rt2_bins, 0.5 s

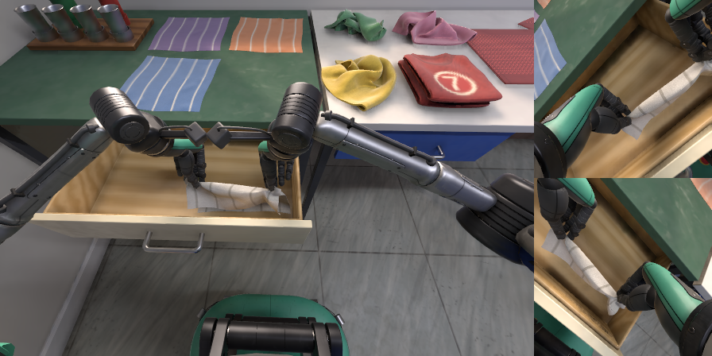R 428 11 751, -35 -1 -94, 92 22 -34, 0, tips 12 42 124, 18 50 125, 3 50 127, -13 48 121, -28 49 109. L 441 181 736, -34 -1 -94, -92 20 34, 0, tips 16 -38 125, 23 -53 126, 3 -51 127, -13 -47 122, -27 -49 110. Base. Camera 198 3 1151, 52 3 -85, 4 -100 -1

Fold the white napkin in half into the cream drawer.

0 129 129 128 135 128 145 255 128 128 128 128 128 128 128 128 128 128 128 128 128 128 128 128 128 128 128 128 128 254 128 128 128 128 128 128 128 128 128 128 128 128 128 128 128 128 128 128
